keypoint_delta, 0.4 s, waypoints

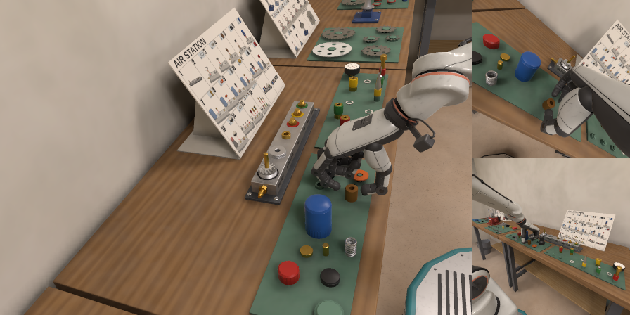R 171 583 640, 0 100 0, -93 0 37, 23, tips 24 36 155, 24 97 157, 9 61 105, -14 57 94, -30 56 85. Base. Camera 598, -8 58 81, 99 13 0

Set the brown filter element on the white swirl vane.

R500502500496500502504500499t500503500i500497500m500500500r500500500l500500499 B500500500
